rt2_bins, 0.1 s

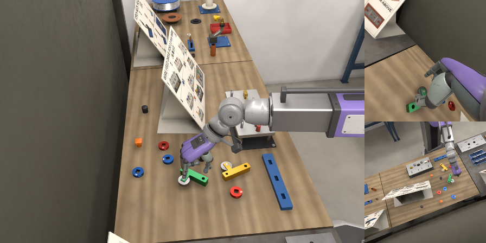R 718 -193 107, 0 0 -100, 100 5 0, 30, tips 15 14 122, 15 82 123, 6 36 87, -9 31 78, -18 32 70. Base. Camera 843 373 834, -12 -74 -67, -98 21 -5

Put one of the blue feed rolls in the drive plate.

0 133 115 125 128 128 128 171 128 128 128 128 128 128 128 128 128 128 128 128 128 128 128 128 128 128
